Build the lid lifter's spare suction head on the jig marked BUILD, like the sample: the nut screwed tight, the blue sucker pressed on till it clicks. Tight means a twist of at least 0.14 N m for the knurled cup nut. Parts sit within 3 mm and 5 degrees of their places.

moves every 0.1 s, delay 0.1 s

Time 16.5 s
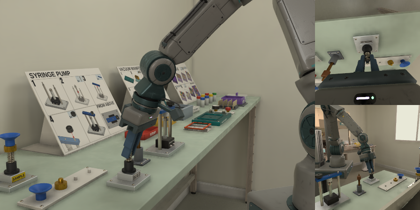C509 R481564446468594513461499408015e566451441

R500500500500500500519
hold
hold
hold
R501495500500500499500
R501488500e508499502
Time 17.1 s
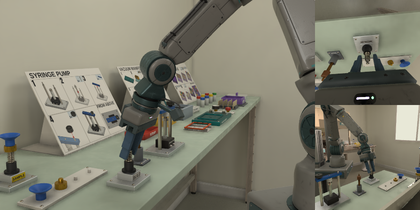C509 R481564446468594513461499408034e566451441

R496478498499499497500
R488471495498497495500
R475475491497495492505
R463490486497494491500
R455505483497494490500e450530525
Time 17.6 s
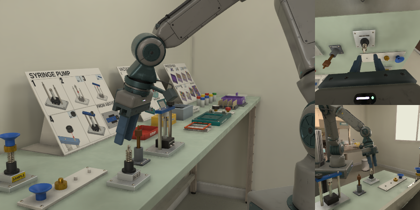C509 R477553444474596510465500406039e567452444

R452512482497494490500e443535521
R453513483497495490500e442538514
R454513483497495490500e442539506
R458515484498495491503e447538500
R465518486498495493500
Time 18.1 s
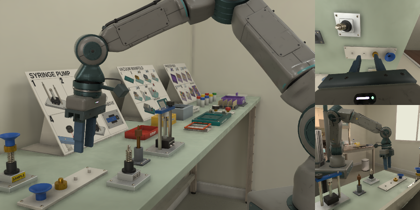C509 R453557436491600502474500403039e540470453

R477519491499496495496
R488516495499498497500
R495511499
R499506500
R500503500
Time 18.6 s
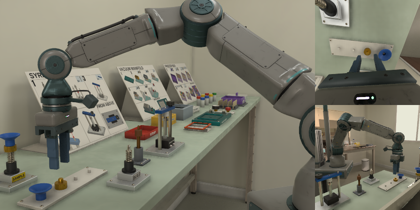C509 R443566431500600500480500402038e525482451

hold
hold
hold
R500507500500500500504
R501515500
R501523500
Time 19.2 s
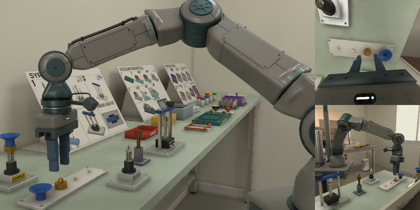C509 R443567431499600500480500402040e525482451

R501525499
R501522499e495511505
R500515500500499500500
R500508500
R500504500500500500503
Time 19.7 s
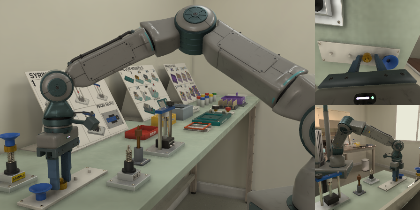C509 R443578431500600500480500402042e522487453

hold
R500500500500500500495
R500500500500500500474
hold
hold
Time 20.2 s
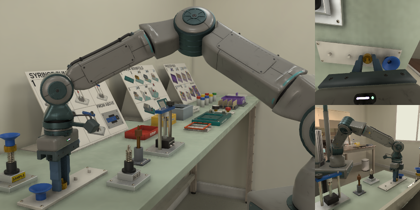C509 R443579431500600500480500402027e522487453

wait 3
R500491500500498500500
R501481501500496500500
R506467503500491500500
R513460505500487500500
R522455508500484500500e529477507
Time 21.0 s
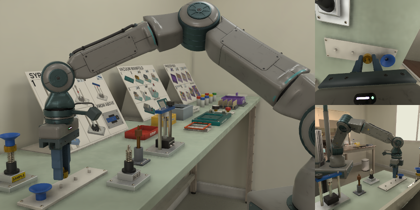C509 R444570432500600500489500401027e524484453

R530458511500483500500e534477510
R537465514500482499500e539477512
R542473515499482499500
R547484517499482499500
R549492518500482499500e547483511
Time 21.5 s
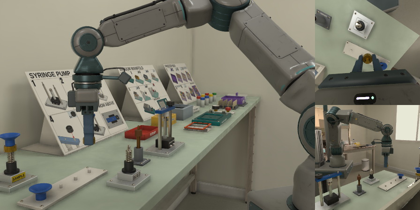C509 R464552439499600500522500403027e547469458

R546498517500484499500e543488511
R539501515500486500500e537492509
R528505510500490500500
R517507506500494500500
R507506502500497499500
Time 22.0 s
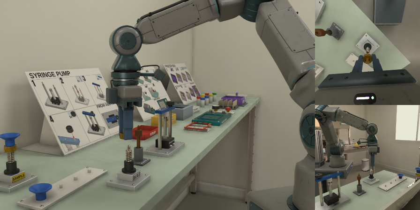C509 R481552445499600500542500409027e562465462

R502504502
hold
R500501500
R500501500500499500500
hold
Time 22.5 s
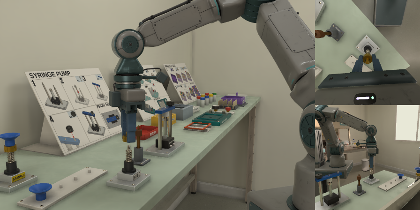C509 R482554446500600500544500410027e563466463

hold
hold
R501503500
R501507500
R501509500
R500509499
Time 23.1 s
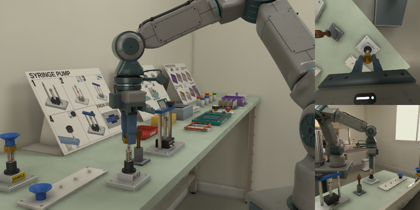C509 R482555446500600500544500410027e563466463

R500507500
R500505500500502500500
R500502500500513500500
R500501500500527500500e498493491
R500501500500541500500
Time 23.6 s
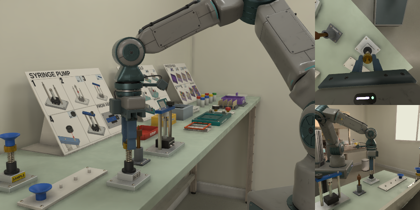C509 R482558446500600500539500408027e562466463

R500501500500550500500
R500501500500555500500e496485477
R500501500500556500500
R500501500500556500500e495487479
R500501500500557501500
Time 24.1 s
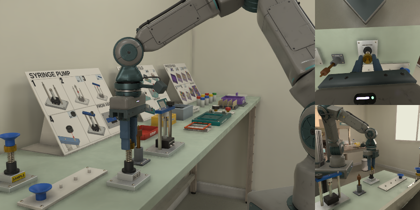C509 R482558446500600499457500410027e560460453

R500501500500557500500e495489480
R500501500501556500500
R500501500501556500500e494493482
R500501500500556500500
R500500500500556500500
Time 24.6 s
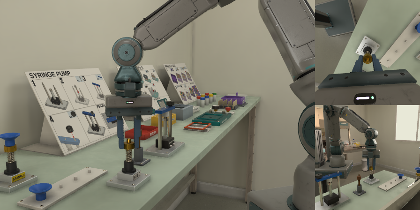C509 R482559446500600500401500486027e557454442

R500500500500556500500e494495484
R500500500500556500500
R500500500500555500500
R500500500501547500500e496498489
R500500500500536500500
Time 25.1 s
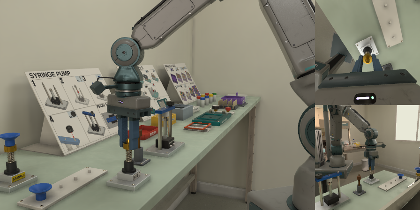C509 R481559446500600499433500575027e554452434

R500500500500521500500
hold
hold
hold
R500500500500500500514
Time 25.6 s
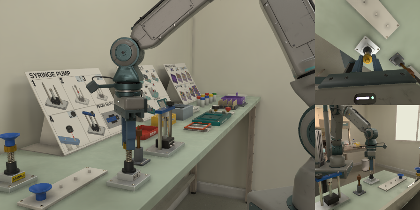C509 R481559446500600500462500593027e554452432

R500500500500500500513
hold
hold
R500500500500490500500
R500500500500471500500
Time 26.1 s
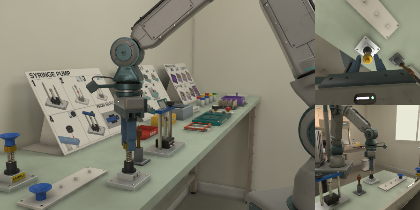C509 R481559446500600500462500592040e554452432

R500500500500454500500
R500500500500445500500e505504515
R500500500500442500500
R500501501500441500500
R500501500500441500500e505506519
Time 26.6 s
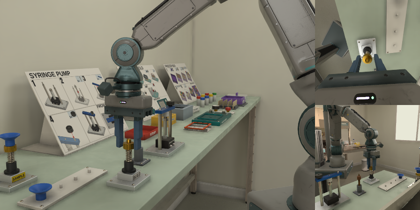C509 R481559446499600500405500532040e556453437

R500500499500441499500
R501500500500441499500e506509522
R500500500500441500500
R500500500500441500500e507512523
R500500500500441500500
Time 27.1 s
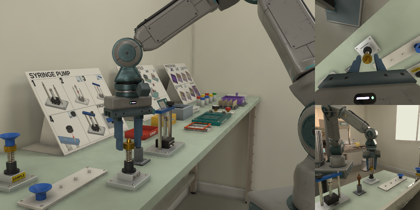C509 R482559446500600500424500435040e558457447

R500501500500440499500
R500501500500440499500e505516526
R500500500500441500500
R500500501499441500500e505520527
R500500500500441500500
